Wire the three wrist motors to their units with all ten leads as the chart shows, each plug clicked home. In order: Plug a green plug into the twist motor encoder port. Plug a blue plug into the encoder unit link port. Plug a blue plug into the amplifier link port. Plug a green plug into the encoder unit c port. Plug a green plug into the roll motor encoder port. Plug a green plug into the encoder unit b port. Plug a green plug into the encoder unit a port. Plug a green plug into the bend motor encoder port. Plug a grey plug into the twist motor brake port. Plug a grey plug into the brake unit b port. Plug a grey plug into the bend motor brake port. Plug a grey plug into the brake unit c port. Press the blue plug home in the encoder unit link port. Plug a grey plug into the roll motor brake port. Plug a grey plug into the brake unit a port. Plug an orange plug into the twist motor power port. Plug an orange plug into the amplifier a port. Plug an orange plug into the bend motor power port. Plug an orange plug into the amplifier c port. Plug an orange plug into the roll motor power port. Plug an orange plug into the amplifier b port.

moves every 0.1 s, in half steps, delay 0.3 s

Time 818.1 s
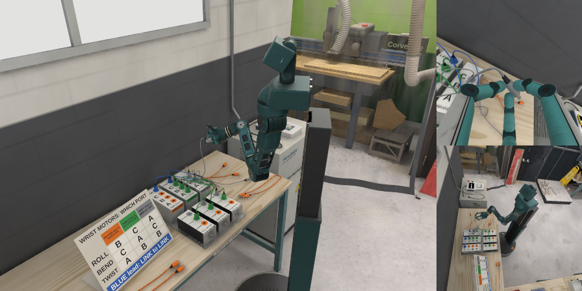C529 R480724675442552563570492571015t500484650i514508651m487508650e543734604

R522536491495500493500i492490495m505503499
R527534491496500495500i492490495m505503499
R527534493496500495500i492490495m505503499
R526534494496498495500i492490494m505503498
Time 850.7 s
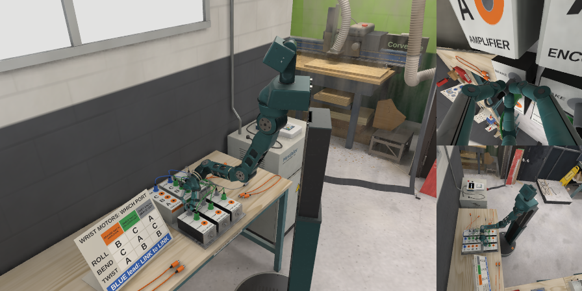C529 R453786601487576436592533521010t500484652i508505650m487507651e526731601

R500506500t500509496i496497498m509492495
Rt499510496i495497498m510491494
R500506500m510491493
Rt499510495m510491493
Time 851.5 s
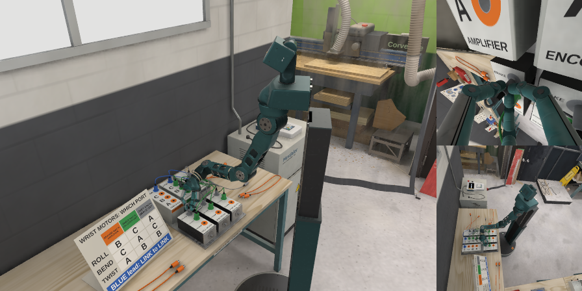C529 R453787601487576436592533521008t500484652i506503649m487507651e526731601

R499510498t499509496m510491494
Rm510491494
Rt499510495m510491494
Rt499510495m510491494
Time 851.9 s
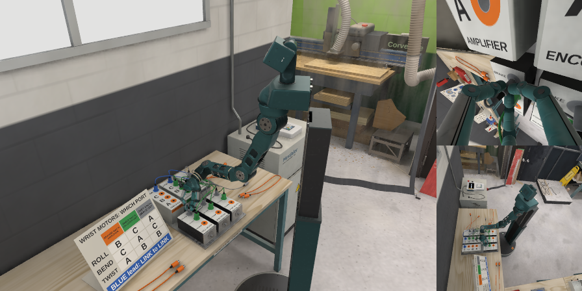C529 R453787601487576436592534521008t500485652i506503648m487507651e526731601

Rt499510495m510491494
Rm510491494
R500508496t499509496i497498499m510491494
Rt499509496m510491494
R500510496t499510496m510491494
Rm510490494
R500512494t499510495m510490494
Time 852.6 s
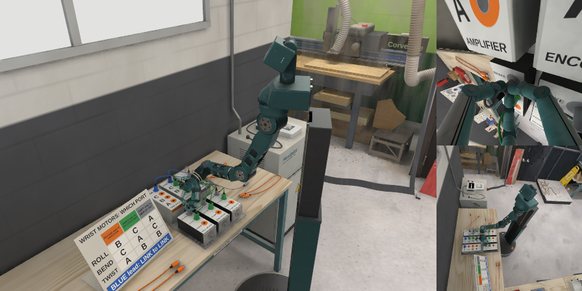C529 R453787601487576436592534521008t500485652i505503648m487507651e526730602

R501512493t499510495m510490494
R502512495t499510495i498499499m510490494
R500512496t499510495m511490493
R500512496500500500500t499510495m511490493
R500512496t499510495m511490493
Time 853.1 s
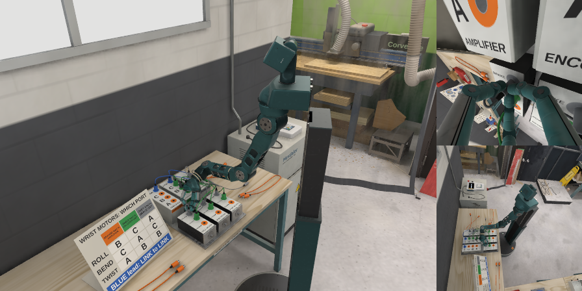C529 R453788601487576436592534521007t500485652i505503648m487507651e526730602

Rt499510495m510490493
R500512496t500509496i496498498m512493494
hold
hold
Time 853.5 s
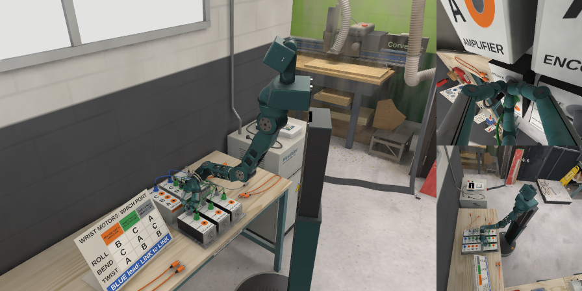C529 R453788601486576436592534521007t500485652i505503648m487507651e526730602

hold
R500508494
R500506494
R500502494
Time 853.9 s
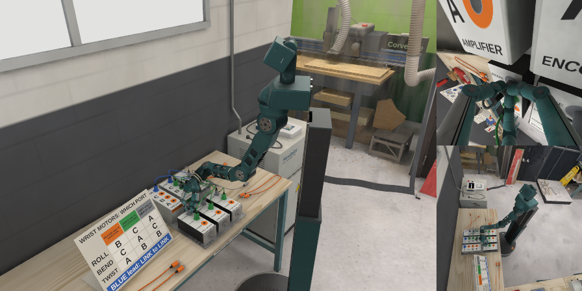C529 R453789601486576436592534520006t500485652i504502647m487507651e525730602

R498500496
R498498496
R498496496
R500496496
R498494496
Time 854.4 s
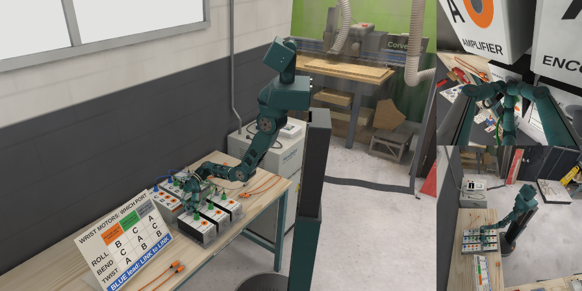C529 R453789601487576436592533521007t500485652i504502647m487507651e526730602

R498492496
R498492496
R499490498
R499490498
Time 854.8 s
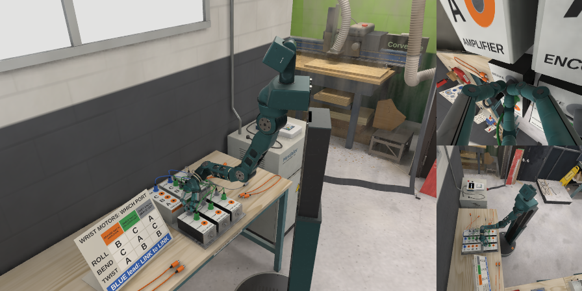C529 R453788601487576437592533521007t500484652i504502648m488507652e526731601

R499490498
hold
hold
hold
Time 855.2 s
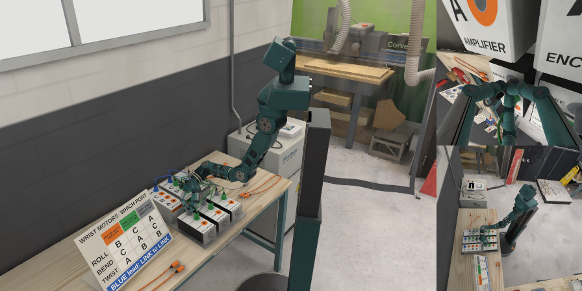C529 R453788601487576437592533521006t500484652i504502647m488507652e526731601

hold
R500494500
R501494502
R501496502
R501496502
Rt500510495i500499500
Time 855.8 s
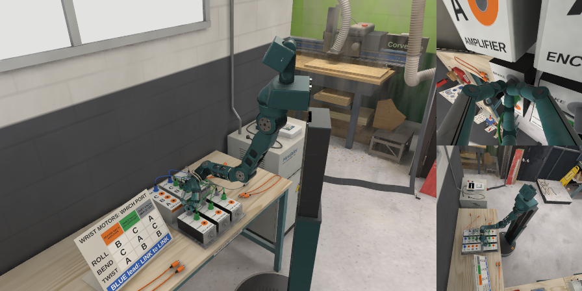C529 R453788601487576437592533521006t500484652i503502647m488507652e526731601

R501498502
R501498502i499499499
hold
hold
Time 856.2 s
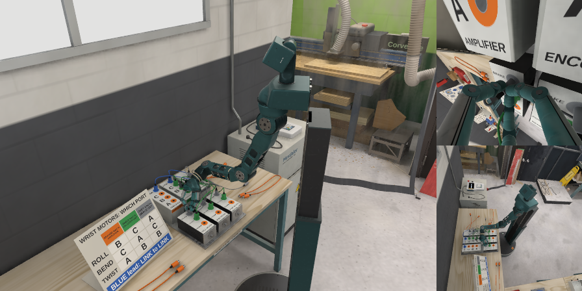C529 R453787601487576436592533521004t500485652i502501646m488507652e526731601

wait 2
Rt500505498i500500501m509495495
Rt500502500i504503503m504497498
R500498500t500496502i511507506m497502501
R500492500t500494502i513508505m495503501
R500488500t500493501m494503501
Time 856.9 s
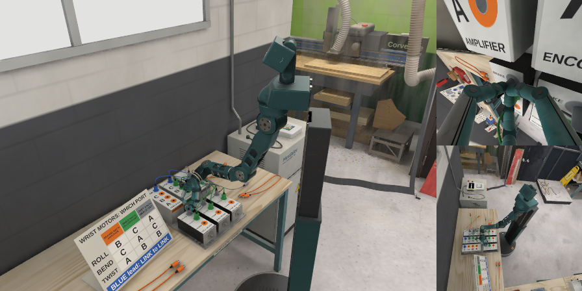C529 R453787601487576436592533521002t500488650i502501647m489506651e526731602

R501488502t500495501
R500488504i502501501m499501501
R502488504t500501500
R502482506t500498500i503502500m498501500
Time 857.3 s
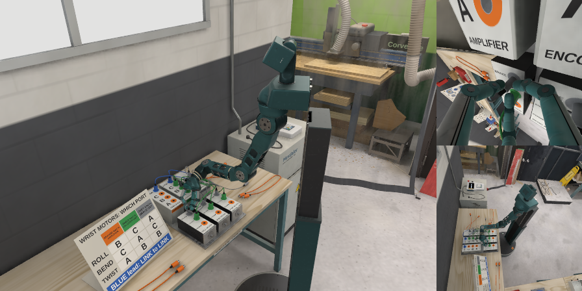C529 R453785602487576436592534521019t500482652i515509652m484509652e526731601

R502472510
R503466512i502501500
R502464510
R504464509
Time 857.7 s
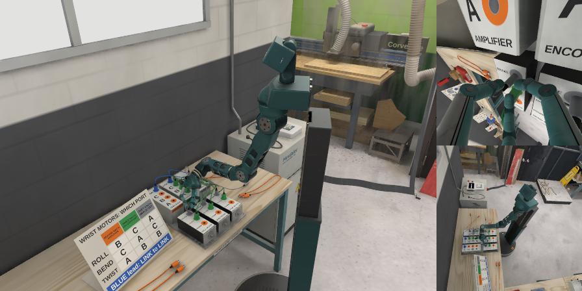C529 R453782603487576436592534521023t500480653i517510652m483510653e527731601

R502464510
R500464511
R501464513
R504464514
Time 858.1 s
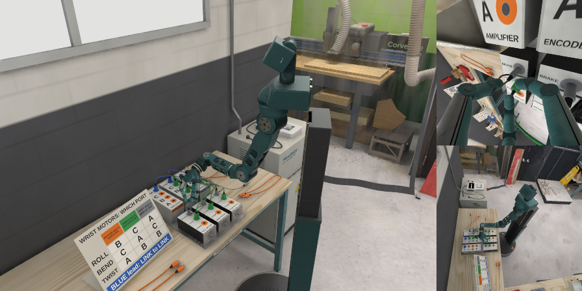C529 R454774605486576436592534520026t500479653i518511652m482511653e527731602

R504464514
R502472510
R500486504
hold
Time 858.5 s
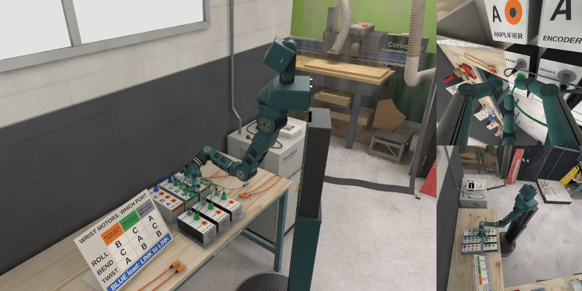C529 R454767608486576436592534520026t500479653i518511652m482511653e527731603

hold
R505494513506502498500
R512486530512504497500
R521478550519506494500
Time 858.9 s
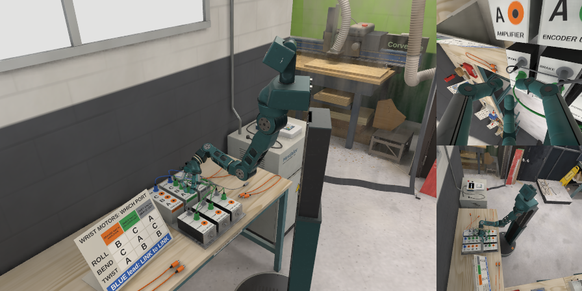C529 R454764609486576436592534520026t500479653i518511652m482511653e527730604

R528474562525508492500
R534474566527512491500
R538480565526512489500
R541486563528512488500
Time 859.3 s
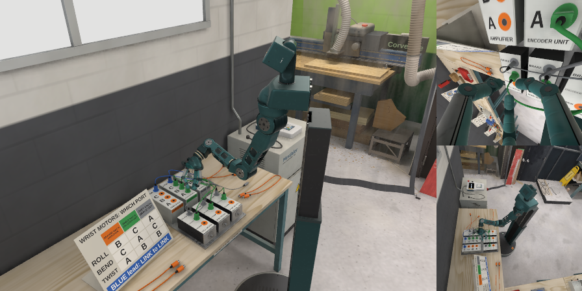C529 R457761616487583445594529521026t500479653i518511652m482511653e527730605

R542488560528512488500
R543492558528514488500
R543494556526514489500
R545500557525514487500
